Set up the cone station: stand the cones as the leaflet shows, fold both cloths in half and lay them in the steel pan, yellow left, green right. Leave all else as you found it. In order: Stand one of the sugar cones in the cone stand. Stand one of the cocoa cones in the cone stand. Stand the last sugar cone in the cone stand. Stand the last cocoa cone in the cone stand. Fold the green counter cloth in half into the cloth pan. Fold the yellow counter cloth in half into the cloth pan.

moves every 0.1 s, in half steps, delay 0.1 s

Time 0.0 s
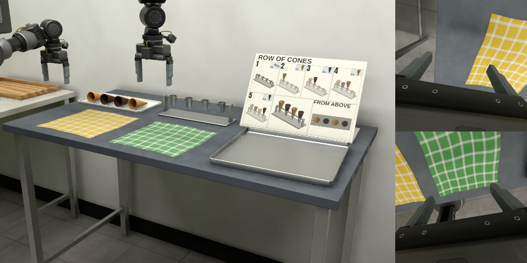C518 R461575609500600500587500450110e473482555 L350593694500600500587500450110e310556631

hold
B500500498
B500500491
B500500482
B500500472
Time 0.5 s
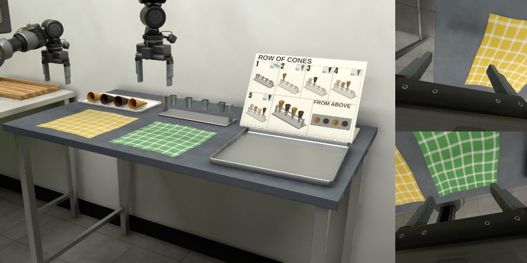C518 R462575606500600500586500448110e474482551 L354593693500600500586500448110e312556632

R503500497 B500500464
R504500495 L504498498 B500500456
R501500496 B500500448
R500500497 L501500498 B500500440
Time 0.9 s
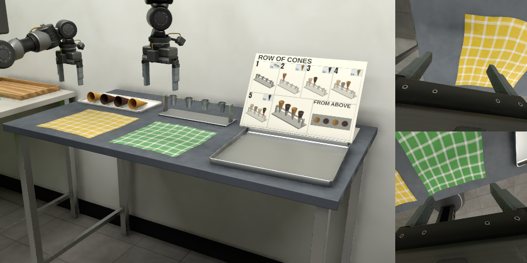C518 R470575587500600500579500438110e474482532 L373593688500600500578500438110e324555632

B500500435
B500500429
R500500497 L501498498 B500500424
L501498498 B500500420
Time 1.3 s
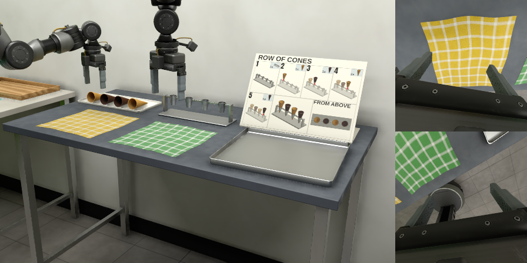C518 R477575556500600500564500424110e470482501 L402593674500600500564500424110e342555629

B500500417
B500500415
R498498499 B500500413
B500500413
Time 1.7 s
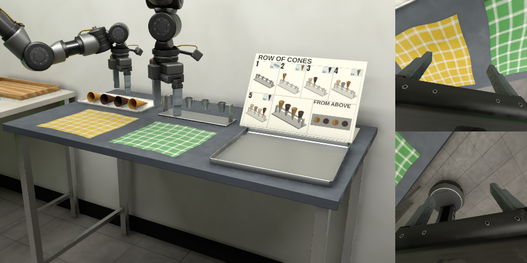C518 R476575517500600500544500410110e456482465 L433593649500600500544500410110e364555621

B500500415
B500500418
B500500420
B500500424
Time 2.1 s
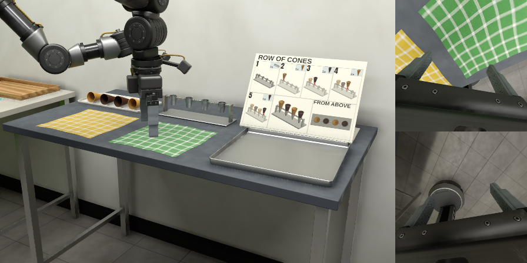C518 R467575480500600500521500402110e435482435 L456593619500600500521500402110e382555608

B500500428
B500500434
B500500441
R500500503 B500500448
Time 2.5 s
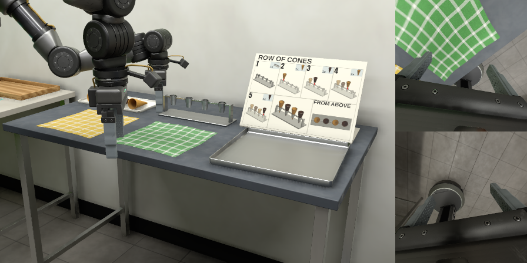C518 R452575452500600500502500400110e412482414 L469593591500600500502500400110e395555594

B500500456
L499500504 B500500465
R500498503 B500500473
B500500481
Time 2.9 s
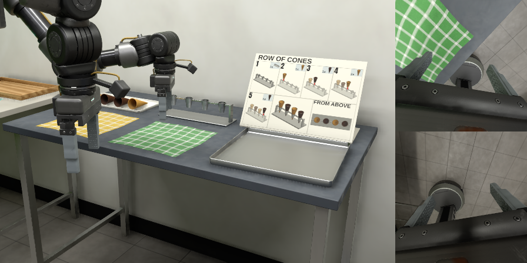C518 R442575439500600500491500400110e399482405 L473593575500600500491500400110e400555586

R502498504 B500500490
R502500504 L499500504 B504500498
B513500501
B524500501
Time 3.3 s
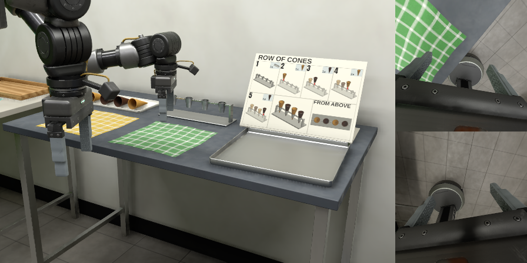C518 R442575437500600500489500401110e399482404 L475592572500600500489500401110e403556584

B535500500
L508506496 B546500501
B555500500
B560500500
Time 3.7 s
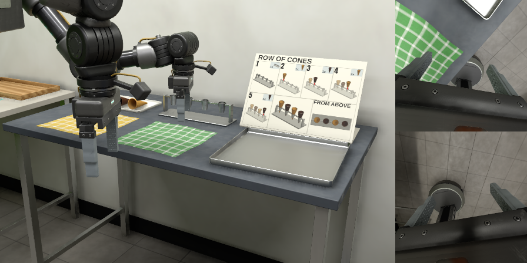C518 R461575435500600500489500401110e416482402 L493593570500600500489500401110e420556582

B565500500
B566500501
B567500500
B564500500
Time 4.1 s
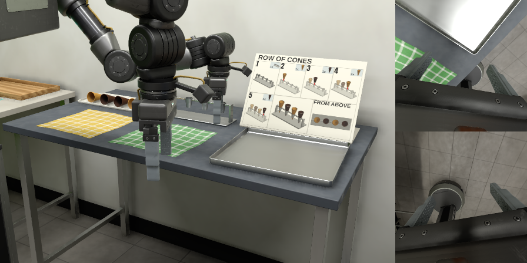C518 R488575432500600500489500401110e444482399 L521593568500600500489500401110e448556580

B558500500
B551500500
B543500500
B532500500
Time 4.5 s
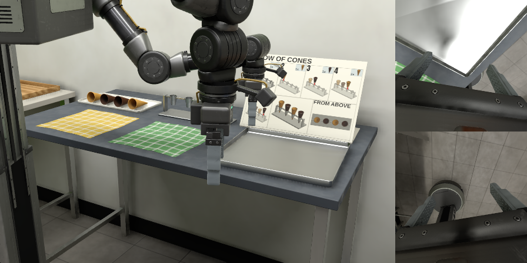C518 R511576430500600500489500401110e465482397 L543593565500600500489500401110e469556577

R494496501 B520500500
B509500501
B502500505
B499500514
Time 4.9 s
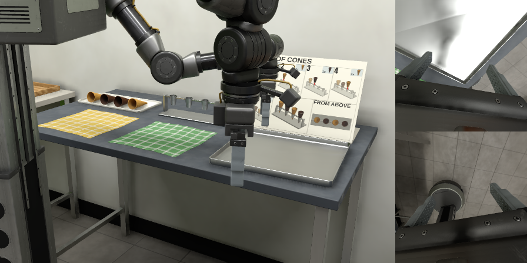C518 R516576430500600500490500401110e471482397 L548593565500600500490500401110e475556577

B499500526
R503500505 L502502504 B500500537
B500500548
L503502505 B500500556
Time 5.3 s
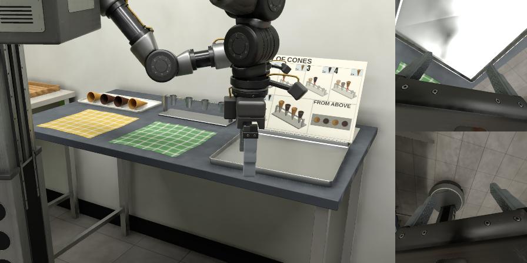C518 R525575442500600500500500400110e484482405 L544593580500600500500500400110e470556585

R500498503 L499500504 B500500565
B500500571
B500500576
R500500503 L499500502 B500500579
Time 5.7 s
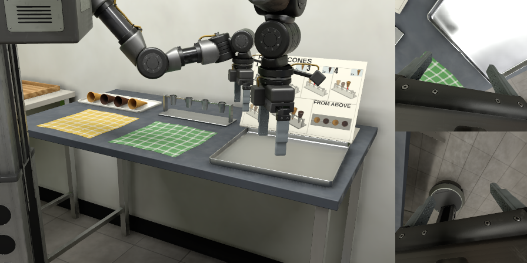C518 R540575470500600500519500402110e507482426 L530593609500600500519500402110e457556599

L499500502 B500500583
B500500584
B500500583
B500500582
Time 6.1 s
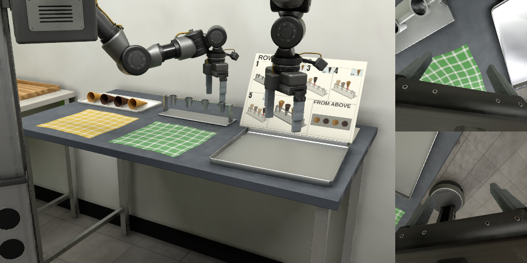C518 R550576507500600500542500409110e529482456 L508593640500600500542500409110e439556612

B500500578
B500500572
B500500567
R500500497 B500500560
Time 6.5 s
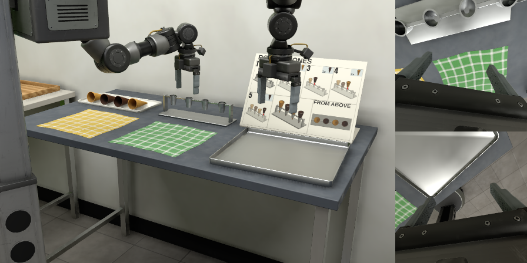C518 R551575541500600500561500420110e542482487 L482593662500600500561500420110e420556620

L501500498 B500500551
B500500541
R500500497 L501498498 B500500530
R501500496 L503498497 B500500520
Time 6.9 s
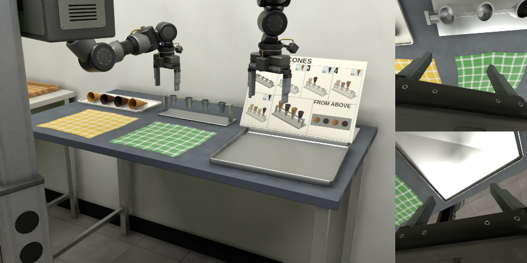C518 R549575561500600500570500429110e546482505 L464593672500600500570500429110e409556623

B500500509
R501500496
L503498497
hold
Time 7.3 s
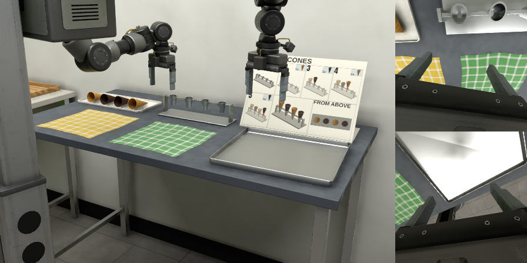C518 R548575563500600500571500430110e546482508 L463593673500600500571500430110e408556623

L500500500
hold
hold
hold
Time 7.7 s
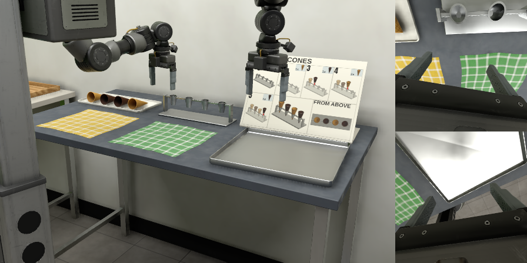C518 R548575563500600500571500430110e546482507 L463593673500600500571500430110e408556623

R498496499 L496500505506498499500
R498494499 L493500512513496500497
R498490499 L485500527524494502500
R498488499 L480500540534492503494
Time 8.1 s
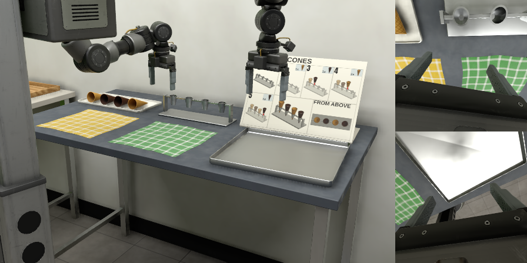C518 R548574562500600500571500430110e546481507 L462593675499600508573506432110e404557624

R498482499 L472498552546490501500
R497478497e500478497 L466496560552492499496
R495472496 L459492565558494499500
R494468498 L455488567558498499495
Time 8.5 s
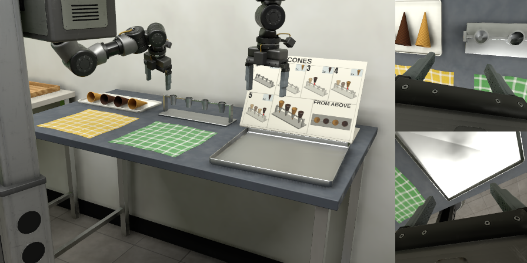C518 R548570562500600500571500430110e546478506 L456592686498591542576529442100e388559636

R494462498e498468496 L448482569557506498500
R495460496e497458497 L444480570554512498493
R497462495e498464493 L441478565547518497500
R494466495e498472493 L440476557535522498500
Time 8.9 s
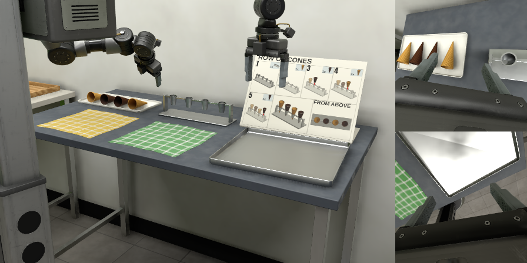C518 R547563561500600500571500430110e546471505 L445588700503569573574547452088e367546658

R495468496e497472495 L443474549530526499492
R497462495e496468492 L432466553524532499500
R495454493e494462492 L413458558516540500493e390352570
R492450494e494460492 L393454557502542501500
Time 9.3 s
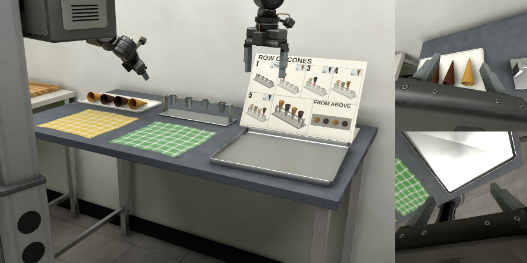C518 R546556560500600500571500430110e545465503 L432582711520555581564555446073e350521674

R491448492e492458491 L384450552490540500493
R491450492e492462491 L384446546478532498500
R494454492e492468491 L386444543467520496497
R497460495e492468494 L386444543457502495500
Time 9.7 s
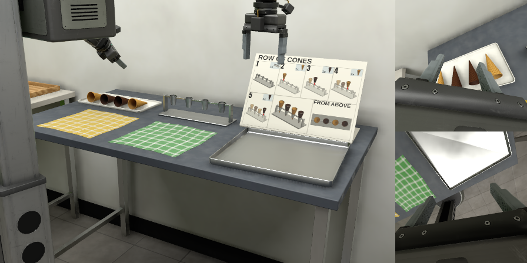C518 R544545559500600500571500430110e544458501 L409572721537564567551547428063e321501673

R501466496e490464497 L385446545448484493500
R500472497e490466497 L388450544445466494500
R497474497 L392454543445452491500
R496478499 L407460537452448492500
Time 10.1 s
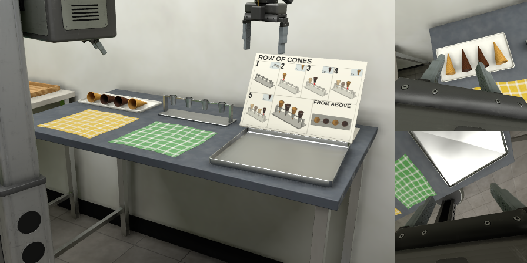C518 R544539558500600500571500430110e542452500 L387563729530583548567518427063e311490670

R498484499 L425468531458450494500
R498490499 L452478523471460497500
R501492498 L474484515481472497500
L488490508490486500500
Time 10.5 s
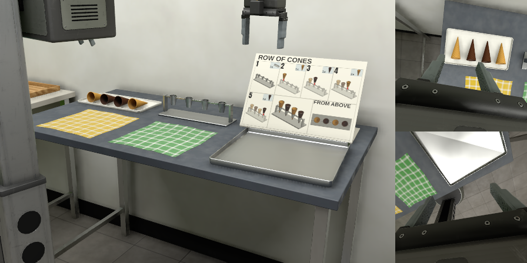C518 R544537558500600500571500430110e541450500 L375558734522591536585501447063e313487671

L495496503
R498498499
hold
hold
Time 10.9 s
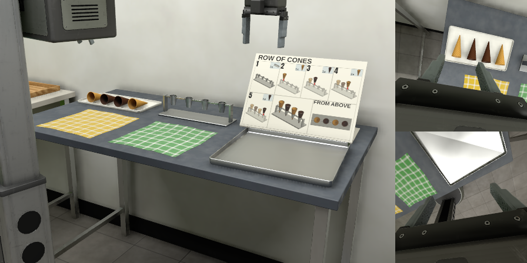C518 R544536558500600500571500430110e541450499 L374558735521592535586500449063e314487672

R500502500
R500508500e500506500 L503506500e502504501
R500520500e500518500 L500518500e502516501
R500532500e500530500 L500530500e500530500
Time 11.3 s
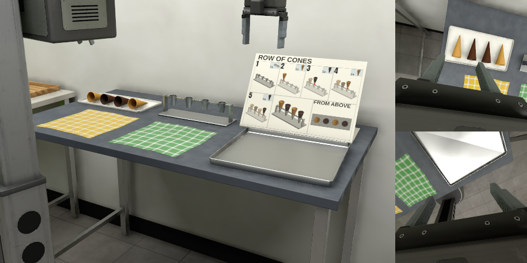C518 R544538558500600500571500430110e541451500 L374559735521591535586500449063e314488672

R500542500e500540500 L500542500e500540500
R500552500e502548501 L500552500e500546500
R500556500e503552500 L500556500e500548500
R500550500e503548500 L500550500e500546500
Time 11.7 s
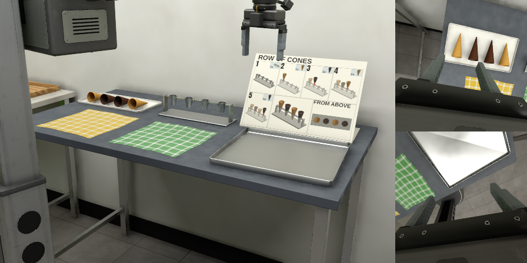C518 R544548558500600500571500430110e542461500 L374569735521592535586500449063e314497672

R500540500e500542500 L500542500e500540500
R500540500e498540499 L498540499e500540500
R498544499e498544499 L498542499500498500500e500546500
R500544500e500546500 L500544500e500548500
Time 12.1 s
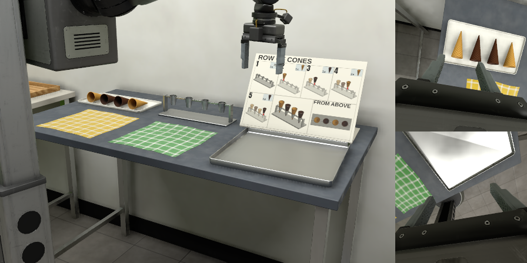C518 R544557558500600500571500430110e542469500 L374578735521592535586500449063e314506672

R500542500e500546500 L500544500e502546501
R500544500e500544500 L502544501e500544500
R500546500e500544500 L501544498e500544500
R501546498e500546500 L501544498e500546500
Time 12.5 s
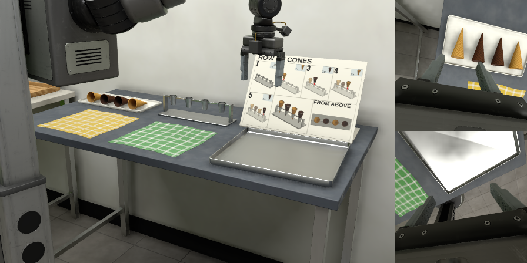C518 R544566558500600500571500430110e542478500 L374587735520592535586500449063e314515672

R500546500e500548500 L500546500e500546500
R498546499e500548500 L500546500e500548500
R500544500e500546500 L500544500e500546500
R500544500e500544500 L500544500e500546500
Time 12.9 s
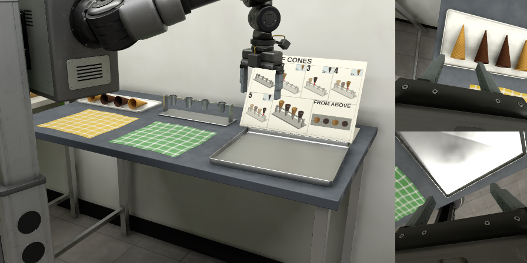C518 R544575558500600500571500430110e542488500 L374596735520592535586500449063e314524672

R500544500e500544500 L500544500e500544500
R498540499e498542499 L500540500e500544500
R500530500e497536497 L500530500e498540499
R500516500 L500516500
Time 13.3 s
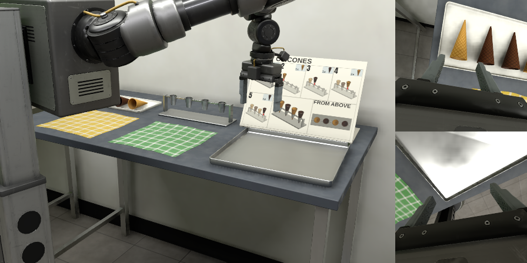C518 R544583558500600500571500430110e542496500 L374604735520592535586500449063e314533672

hold
hold
hold
hold
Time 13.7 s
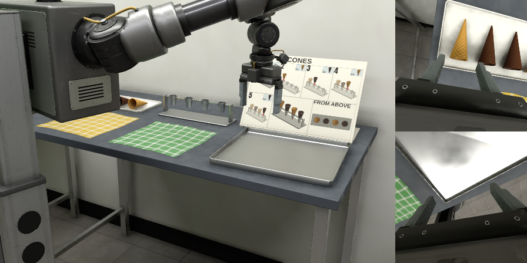C518 R543583558500600500571500430110e541497500 L374605735520592535586500449063e314534672

hold
L500510503
L502522507
L507544514
L511560522500498500500
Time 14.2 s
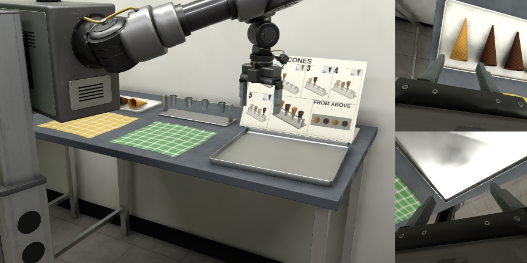C518 R543583558500600500571500430110e541497500 L375607736520592535586500449063e316535673

L511570525
L511568525502498501497
L507552519503498500496
L505532512
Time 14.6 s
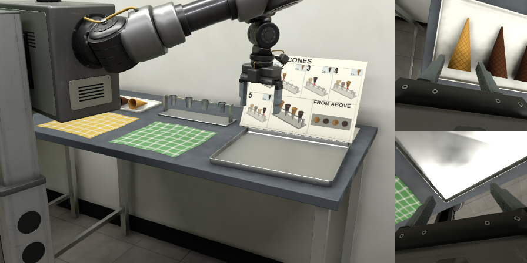C518 R544584558500600500571500430110e541497500 L377621741519592535587500450063e322541675

L502514504
L502504501500500500500
L500500500
L500500500500500500497
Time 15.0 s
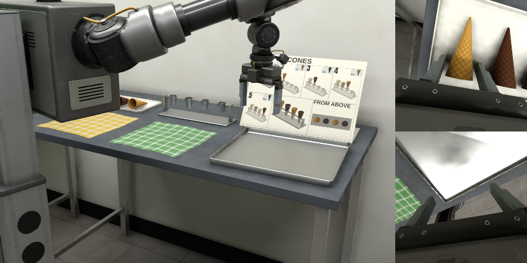C518 R543583558500600500571500430110e541497500 L377624742520591535587500451059e323542675

hold
L500500500500500500497
hold
L500500500500500500497
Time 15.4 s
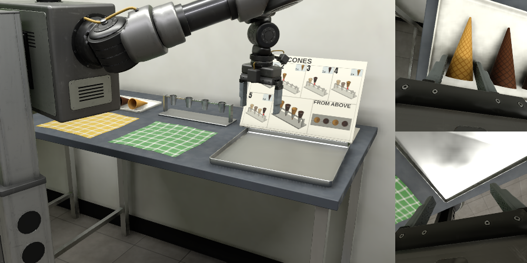C518 R543584558500600500571500430110e541497500 L377624742520591535587500451053e323542675

hold
L500500500500500500497
hold
L500498500500500500497
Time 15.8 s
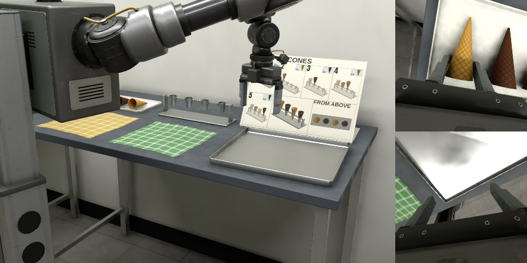C518 R543584558500600500571500430110e541497500 L377624742520591535587500451046e323542675

hold
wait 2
L500488500
L501470498
L501440498500502500500
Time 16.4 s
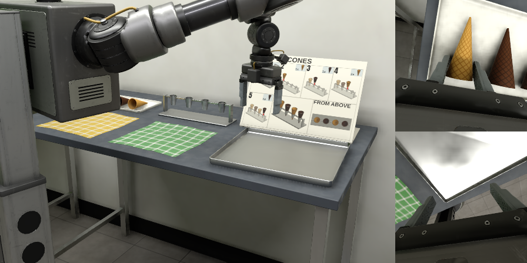C518 R543584558500600500571500430110e541497500 L377621742520591535587500451046e322541675

L508416494503508503500
L533404483511532512500
L564408467519558521500
L584424455525576529500
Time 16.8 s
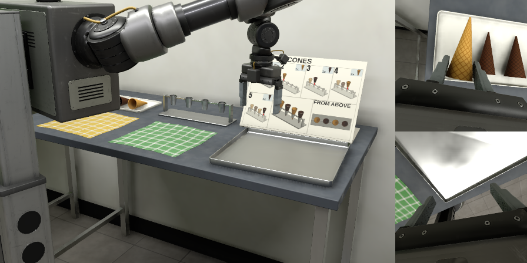C518 R543583558500600500571500430110e541497500 L383604738521590538575510435046e321535675

L595440449529586534500e527478515
L598454448532588534500e534484515
L596460450533588535500e540482518
L596464450536586535500e546486517
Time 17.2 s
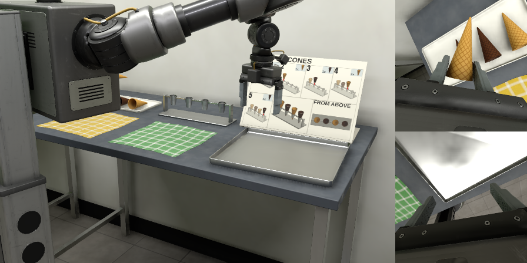C518 R544584558500600500571500430110e541497500 L402593728525586544521539410046e328532678

L596466450537584536500e553490518
L598468448540584536500e554492516
L598470448540582536500
L596472450542580537500
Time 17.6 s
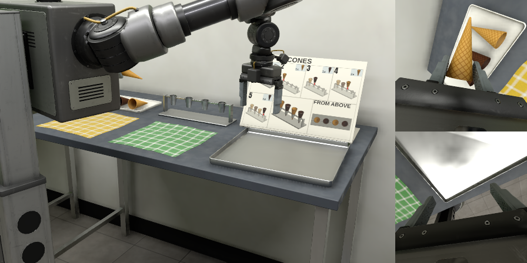C518 R544584558500600500571500430110e541497500 L421587718532580551460560430046e338530681

L598474448545578537500
L598476448546578538500
L598478448549576538500
L598480448550574539500
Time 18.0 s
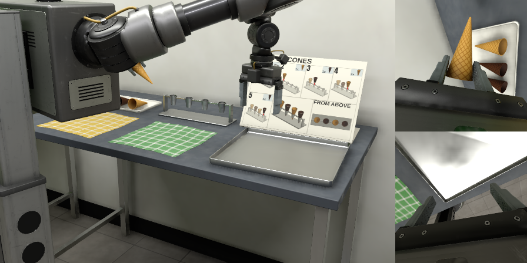C518 R544584558500600500571500430110e541497500 L440582707541572556420558484046e353528683

L598484448553572539500e581486502
L598488448553572539500e578488500
L595492449553568539500e576496496
L586496452550560537500
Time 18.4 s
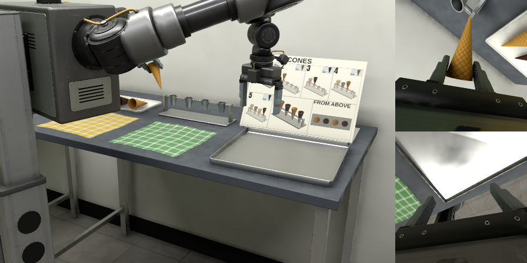C518 R544584558500600500571500430110e541497500 L459580697551563558415529543046e369527683

L573500459544550531500
L551504470532536521500
L531500482521524512500
L515498492
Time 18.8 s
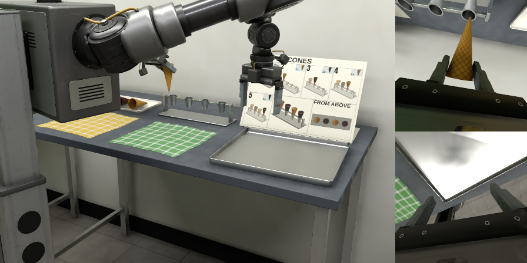C518 R544584558500600500571500430110e541497500 L471580690557558559427502569046e378527682

hold
L500500500500500500500
hold
hold
L506508508
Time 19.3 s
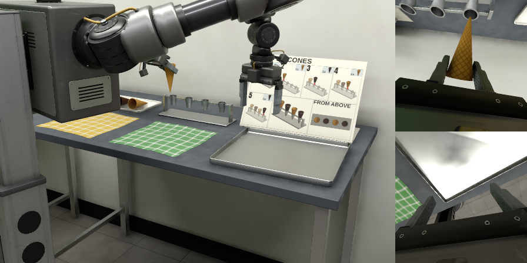C518 R544584558500600500571500430110e541497500 L472580690557557558428500570046e379527681

L514520517502500501500
R500500500 L516542518
L514564514
L506574508
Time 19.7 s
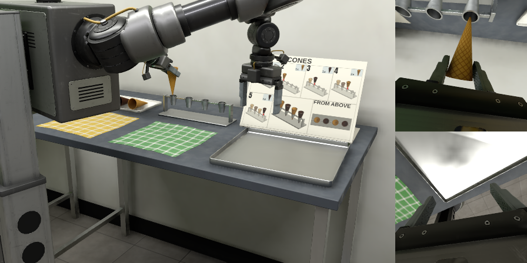C518 R544584558500600500571500430110e541497500 L475587693557558559428499570046e379533681

L500572503e493536499
L498556499e493526502
L498536499e493520502
L498518499
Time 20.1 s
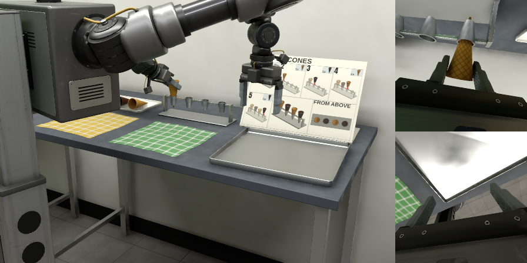C518 R544584558500600500571500430110e541497500 L475599693557557559428500570046e378539681

L498508499500502500509
L501502498
hold
hold
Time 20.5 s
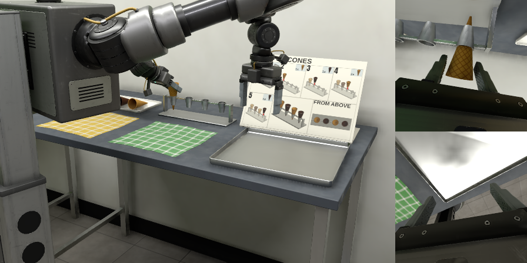C518 R544584558500600500571500430110e541497500 L475600693557557558429500570055e378540681

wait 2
L492490494
L484480484
L475460471497500503500
L465444461492500506500
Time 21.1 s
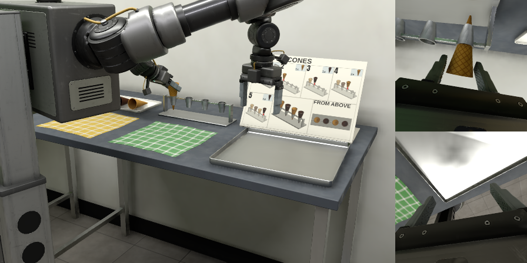C518 R544584558500600500571500430110e541497500 L473597691557558558429500570055e377538681

L463428464479496516500e526422500
L456428474464488522500e529386496
L444454498454464511500e506378492
L428488521450440492500e475402495
